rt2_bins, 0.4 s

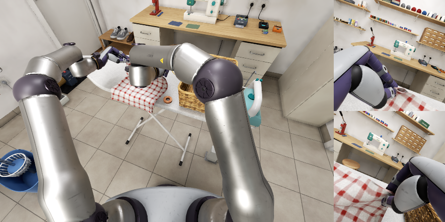R 627 27 995, 45 -9 -89, 76 -49 44, 0, tips 16 42 137, 23 56 138, 5 54 138, -12 53 134. L 742 217 1011, 28 -83 -47, -95 -16 -28, 0, tips 13 -39 135, 22 -49 136, 5 -53 138, -12 -52 134. Camera 44 -1 1436, 61 0 -79, -1 -100 0

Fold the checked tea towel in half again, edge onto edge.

0 112 137 123 111 107 129 254 128 128 128 128 128 128 128 128 128 128 128 128 112 138 121 134 104 108 255 128 128 128 128 128 128 128 128 128 128 128 128
